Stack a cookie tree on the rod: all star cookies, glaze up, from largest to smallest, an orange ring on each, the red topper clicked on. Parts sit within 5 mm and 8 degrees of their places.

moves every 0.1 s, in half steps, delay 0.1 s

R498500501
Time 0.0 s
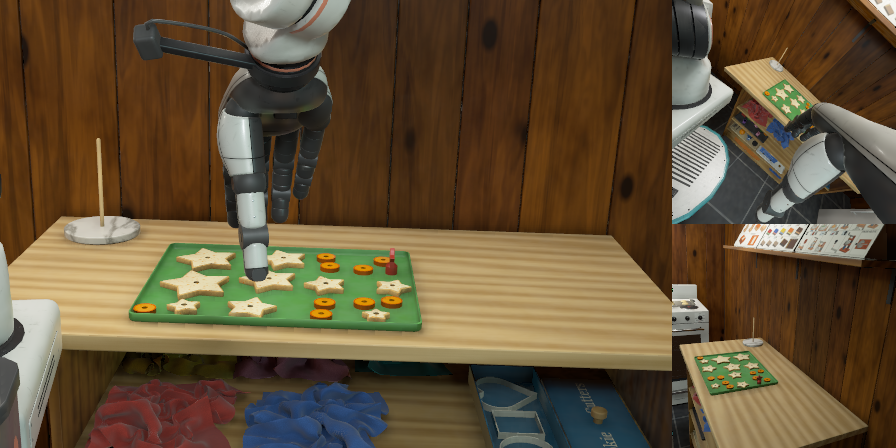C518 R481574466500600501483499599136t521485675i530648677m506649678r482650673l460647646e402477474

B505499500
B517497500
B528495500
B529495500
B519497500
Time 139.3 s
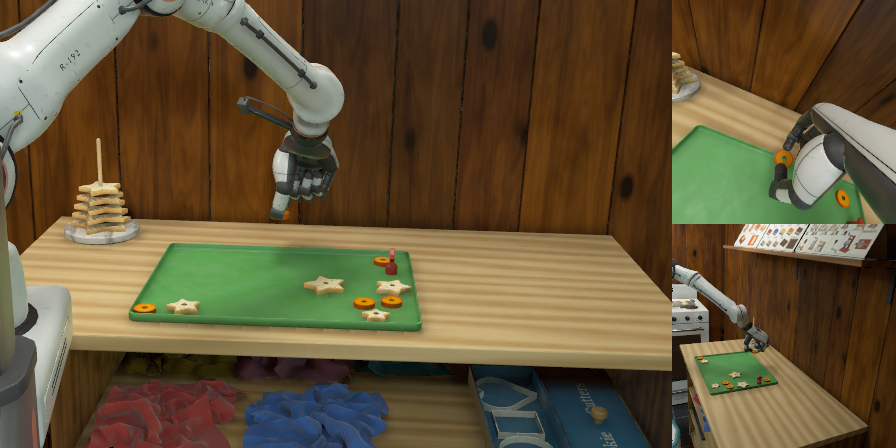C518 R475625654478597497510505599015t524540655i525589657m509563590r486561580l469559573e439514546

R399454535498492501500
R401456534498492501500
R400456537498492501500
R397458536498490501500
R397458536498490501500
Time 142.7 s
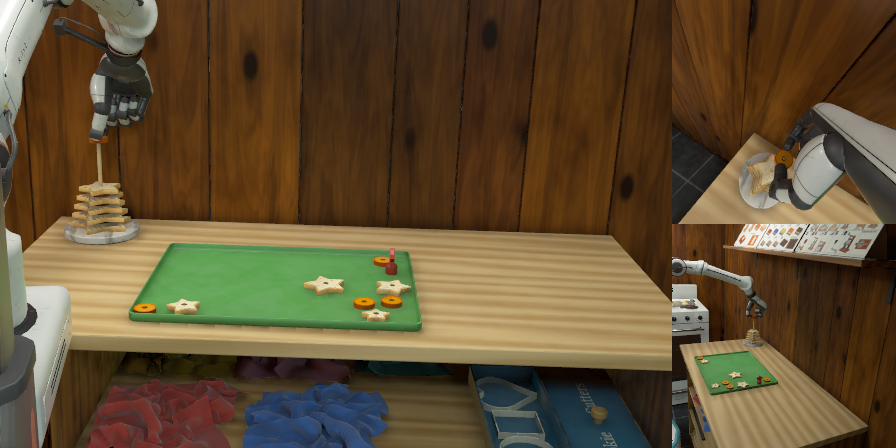C518 R387602687479597488489510599015t524540655i525589657m509563590r486561580l469559573e401514560

R501560497
R499564498500500500500
R501564497
R501554497
R501536497
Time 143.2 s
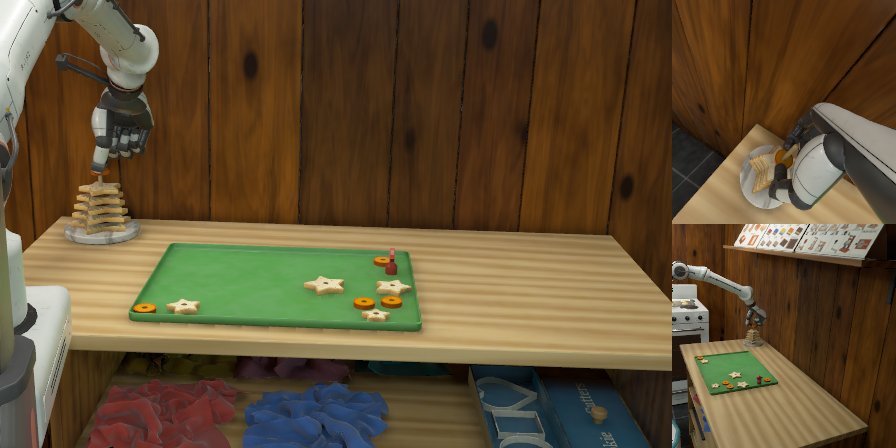C518 R387619686479597487489511599015t525540655i525589657m509563590r486561580l469559573e402519564

R501518497502500499500
R501508497
hold
hold
hold
Rt500504499i500496499
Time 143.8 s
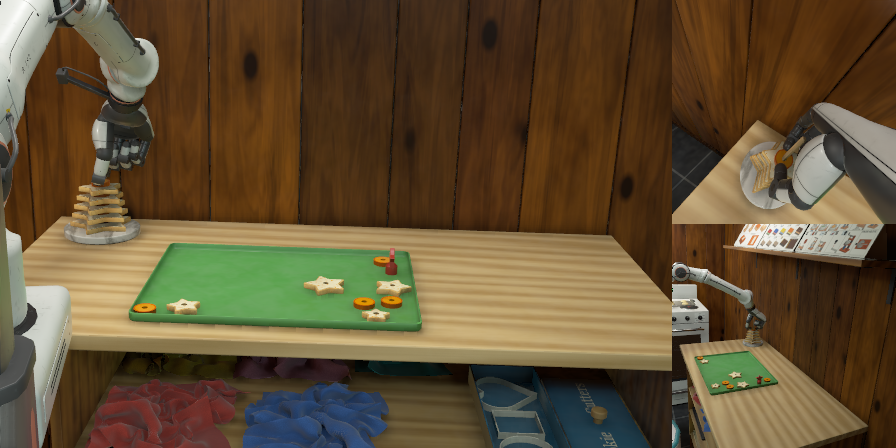C518 R387623686479597487489511599015t525540655i525589657m509563590r486561580l469559573e402520565

Rt501500500i500499500
Rt500499500i500501500
Rt500498500i500502500
Rt499497500i500503500
Rt499497500i499503500
Rt499492500i499509499m500499506r500499502l501498503
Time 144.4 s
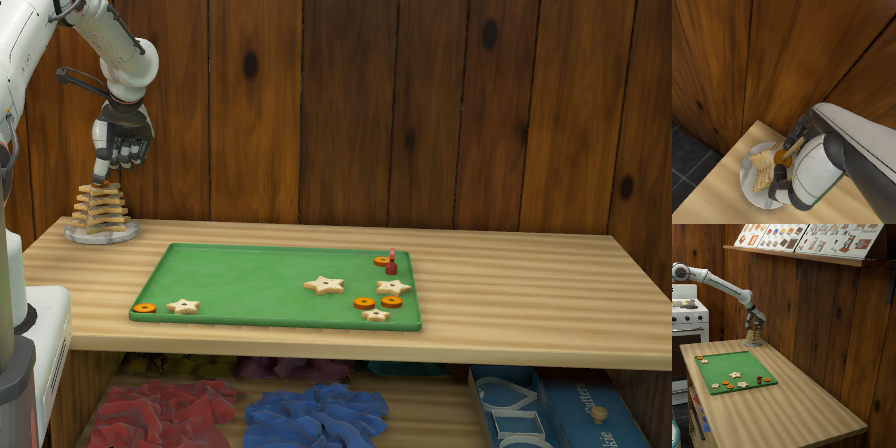C518 R387623686479597487489511599018t525538655i525591657m509563590r486561580l469559573e402520565

Rt499494500i499509499m500498510r500495505l500498504
Rt499497499m500498510r500498509l501497508
Ri500502500m500500508r500500506
Rm500501506r500499504l501500504
Rr500500503l501500502
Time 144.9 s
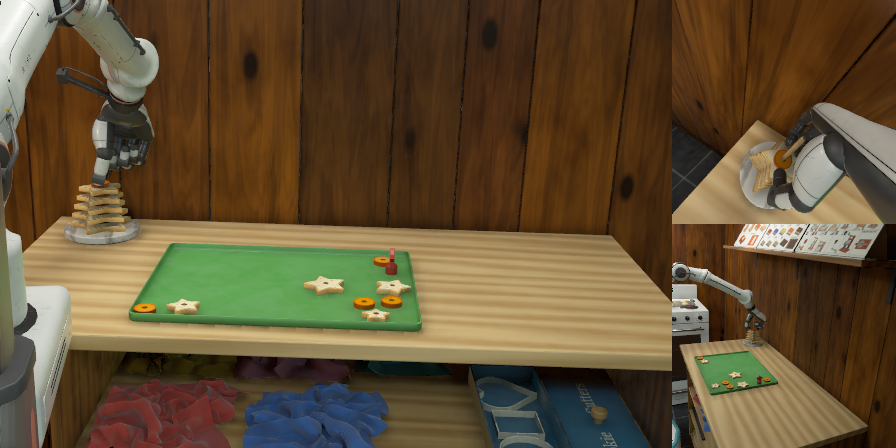C518 R387623686479597487489510599028t523532655i523601656m509561601r486558589l469556581e402520565

R502492499r500500503l500500503
R506482499r500500503
R519472500r500500503l500500502
R536470501
R549476495
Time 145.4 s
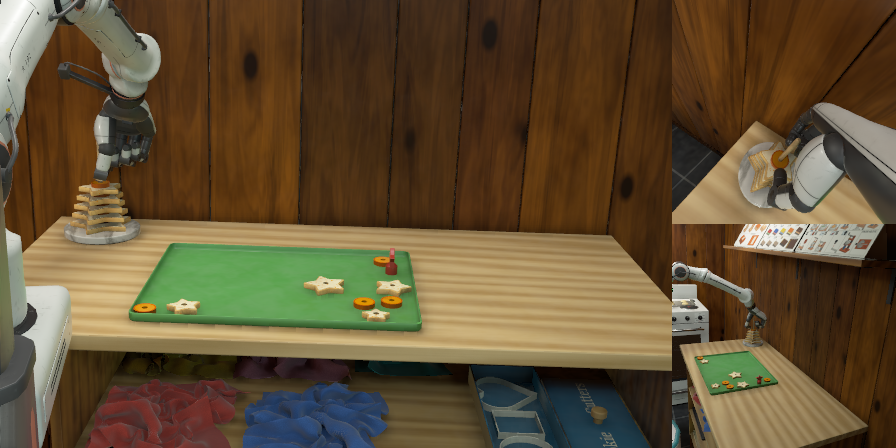C518 R389620686479597488489510599028t523532654i524601656m509562605r486557593l469556584e402519564

R561488481
R572498464502502499500
R583506452
R592510443502504499500
R592514440502504499500
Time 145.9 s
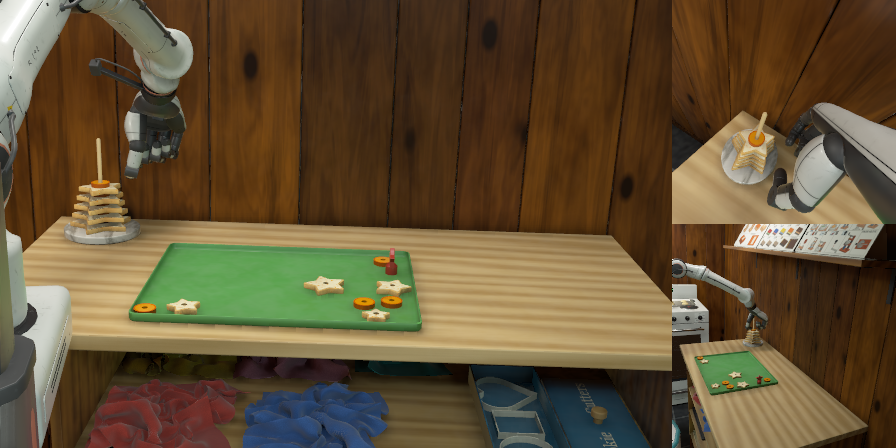C518 R407618680480597489490509599028t523532654i524601656m509562605r486557594l469556585e410514560

R591514438502502499500
R589514439502502499500
R588516438502504499500
R587518436
R588516438501502497500
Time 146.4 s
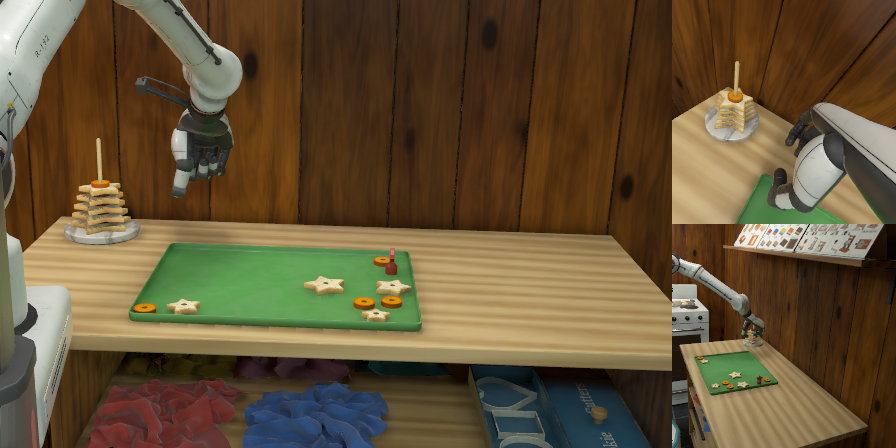C518 R431622664480598493494506600028t523532654i524601656m509562605r486557594l469556585e419507551

R588516438501502497500
R589516435501504497500
R587518436502504499500
R586518437502502499500
R586520437501502497500
